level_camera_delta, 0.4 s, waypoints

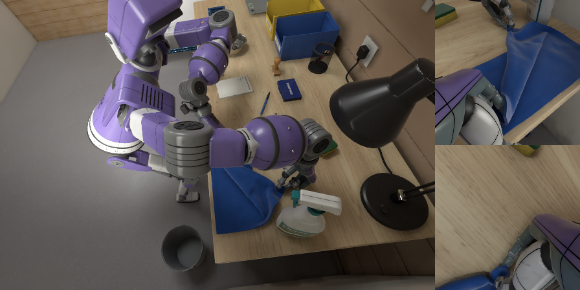R 144 650 233, -57 75 -32, 78 62 7, 6, tips 16 32 123, 16 63 124, 7 43 72, -10 41 65. L -93 647 372, -34 84 -43, -94 -26 24, 28, tips 15 -17 124, 15 -76 125, 7 -43 75, -10 -40 66. Camera 672, -8 85 52, 100 10 0

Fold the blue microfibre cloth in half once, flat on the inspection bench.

R493500497500500501507t499495501i499504501m500500502r500500501 L500500500500500500501t500500500i499498499m500500500r500499500
